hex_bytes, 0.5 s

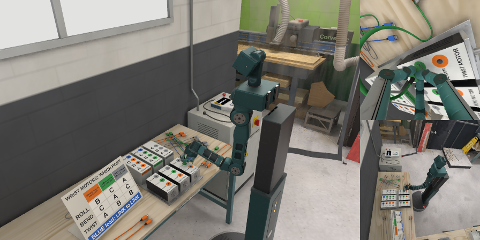R 18 1136 1504, -32 91 28, -23 21 -95, 11, tips 0 -19 152, -2 -1 149, -18 10 152. Base. Camera 1252, -1 48 88, 100 2 0

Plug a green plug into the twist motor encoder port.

81480E825800800800FFF8008197F37EC7EF7E28177E87DC800800800
